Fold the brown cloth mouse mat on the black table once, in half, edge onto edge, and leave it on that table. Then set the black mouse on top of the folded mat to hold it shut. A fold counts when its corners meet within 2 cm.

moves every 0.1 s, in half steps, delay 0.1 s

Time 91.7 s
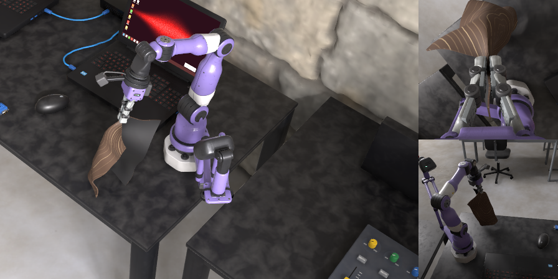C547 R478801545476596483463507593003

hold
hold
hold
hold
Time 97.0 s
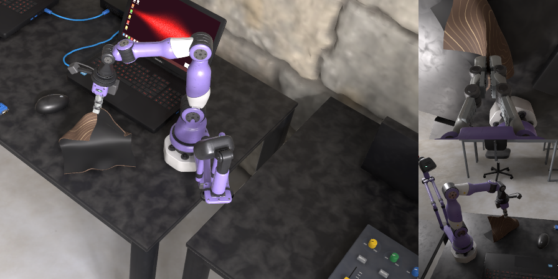C547 R455832583486599500524504597003

R478524527502512496500
R485518519502508498500
R491510509
hold
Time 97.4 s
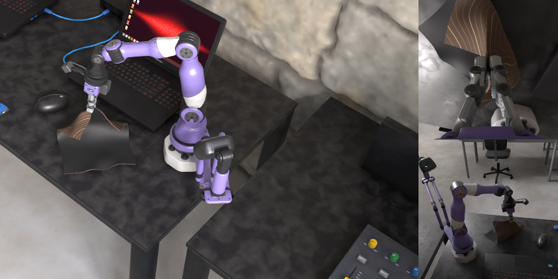C547 R451837588488599501531503595003

hold
hold
hold
hold
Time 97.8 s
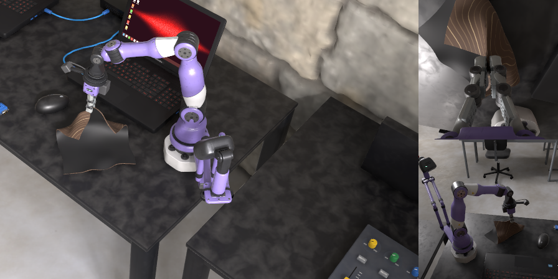C547 R451837588488599501531503595003

hold
hold
hold
hold
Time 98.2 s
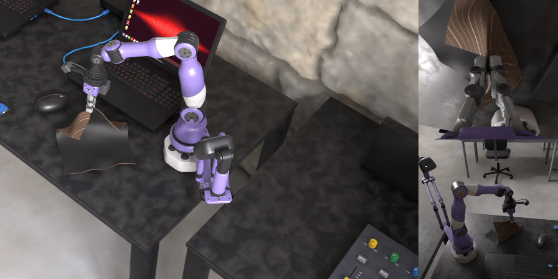C547 R451837588488599501531503595003

hold
hold
R505500490496496502500
R510502479490490503500
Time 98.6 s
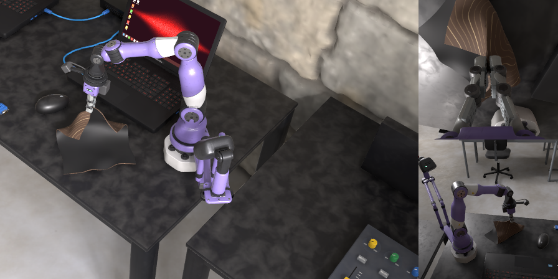C547 R451837587488599501530503595003

R512504467483484507500
R515506459481480507500
R517508453483482509500
R519512453487486509500
